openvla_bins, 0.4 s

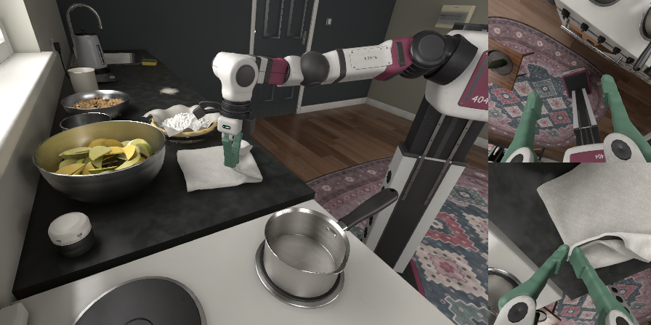R -31 -5 631, -9 86 51, 36 -45 82, 4. L 510 -24 263, -5 85 52, -95 -19 23, 100. Camera 398, 5 -85 -52

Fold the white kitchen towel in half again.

121 133 127 129 117 124 13 128 128 128 128 128 128 255
